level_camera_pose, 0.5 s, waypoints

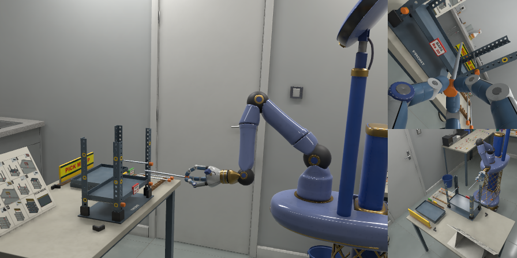R -5 559 1702, -94 14 30, 20 -49 85, 10, tips 0 -13 146, 9 5 145, -13 8 146. Base. Camera 738, 1 20 98, 100 -3 0
R499640676406514530520451585010t500500500i500500500m500500500 B500500500

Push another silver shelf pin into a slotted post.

R483640639405512530520451585029t499529480i469483472m534475468
